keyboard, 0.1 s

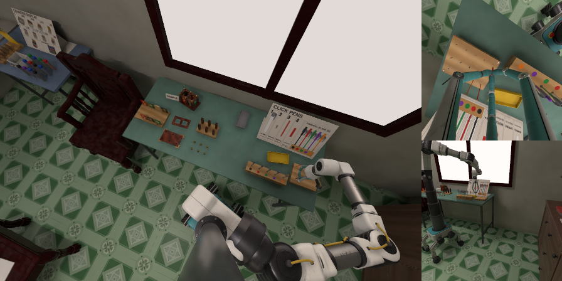R 561 1165 201, 0 100 0, -93 0 38, 1, tips 0 -6 200, 6 4 199, -6 4 199. Base. Head 39 69. Camera 2040, -1 93 36, 100 1 0

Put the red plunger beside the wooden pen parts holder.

> a1 f5 s1 x1
